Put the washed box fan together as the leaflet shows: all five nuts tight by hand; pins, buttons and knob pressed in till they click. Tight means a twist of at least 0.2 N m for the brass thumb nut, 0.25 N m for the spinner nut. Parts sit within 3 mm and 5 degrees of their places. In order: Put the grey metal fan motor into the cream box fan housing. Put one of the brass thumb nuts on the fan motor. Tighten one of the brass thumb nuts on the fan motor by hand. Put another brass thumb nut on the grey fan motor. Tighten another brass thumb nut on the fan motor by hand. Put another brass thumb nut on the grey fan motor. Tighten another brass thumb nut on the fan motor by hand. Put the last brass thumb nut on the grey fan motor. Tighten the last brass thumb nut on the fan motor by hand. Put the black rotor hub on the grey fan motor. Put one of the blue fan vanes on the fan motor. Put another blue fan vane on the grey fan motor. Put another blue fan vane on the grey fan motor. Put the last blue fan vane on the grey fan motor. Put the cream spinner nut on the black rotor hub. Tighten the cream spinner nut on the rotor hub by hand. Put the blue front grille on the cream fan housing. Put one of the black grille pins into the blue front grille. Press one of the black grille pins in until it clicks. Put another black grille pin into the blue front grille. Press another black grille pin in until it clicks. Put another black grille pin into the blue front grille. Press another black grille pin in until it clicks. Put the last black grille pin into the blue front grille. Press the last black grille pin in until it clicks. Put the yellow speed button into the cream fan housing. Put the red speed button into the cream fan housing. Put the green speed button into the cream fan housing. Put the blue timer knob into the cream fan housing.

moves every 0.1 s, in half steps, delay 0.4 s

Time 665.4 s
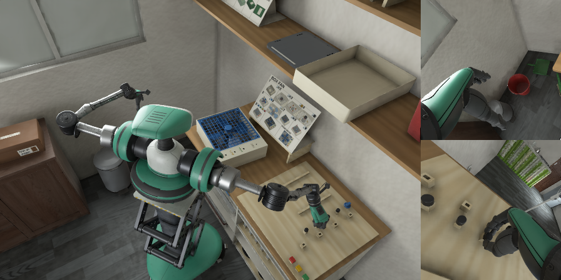C548 R637861426500600500548500412013t515531624i524559625m506560625r490540565l479539558e564766410 L392795583499600500499500400096t515512623i521394624m504394625r487393622l472396602e327750502

R500494500m499495498r500500497l500500498
R500476500
R500452500r500500497l500500498
R498428500500498500500
R497412504500496500500
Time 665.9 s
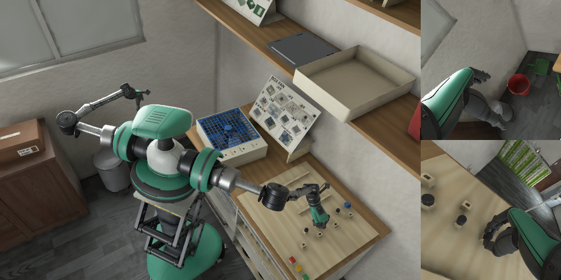C548 R637861426500600500548500412012t516532624i524558626m506560625r490540561l479540555e564766409 L392795583499600500499500400096t515512623i521394624m504394625r487393622l472396602e327750502

R490406517500490500500t500510497i499495498m500494498r500501499l500501499
R484408536500484500500t500512497i499494498l500501499e478488468
R473424562500472500500t500513496m500493497r499501499l500501499e483494476
R462444585500460500500r499501499l500501499
R452468603498452500500
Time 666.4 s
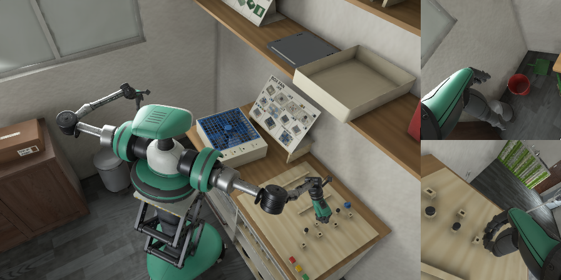C548 R635839428501600500553500415012t515532624i524558625m506559625r491540558l479540552e559761402 L392795583499600500499500400096t515512623i521394624m504394625r487393622l472396602e327750502

R449486613500448500500r500501499
R448496617500446502500
R446498617500446502500
R446500617500446500500r500502499
R446500617502444500500
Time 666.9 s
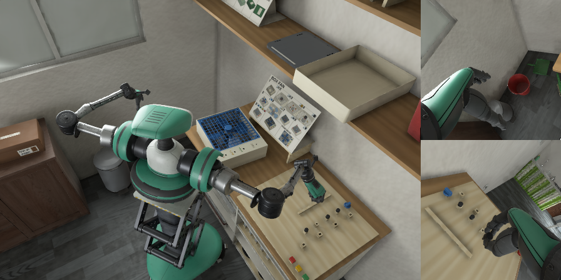C548 R625829451501600500579499439011t515532624i524558625m506559625r490541557l478542551e557759399 L392795583499600500499500400096t515512623i521394624m504394625r487393622l472396602e327749502

R448498617502444500500
R448498617502446500500
R448498617502446500500
R446500617500446500500
R448500617500446500500
